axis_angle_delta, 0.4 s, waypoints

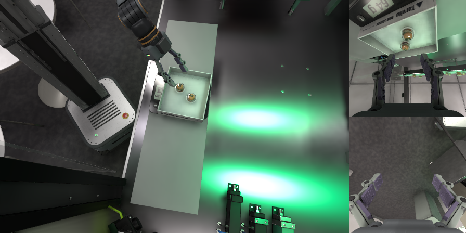R 393 -548 174, 0 0 -100, 0 100 0, 106. L 456 350 116, 60 19 -78, -31 95 -1, 58. Camera 755 146 717, -29 17 -94, 59 81 -3

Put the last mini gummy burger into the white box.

right position: 0.0 0.0 0.0
left position: -1.7 -0.6 5.9; rotation: 0.55 0.36 -0.75 0.1; gripper: 8.7
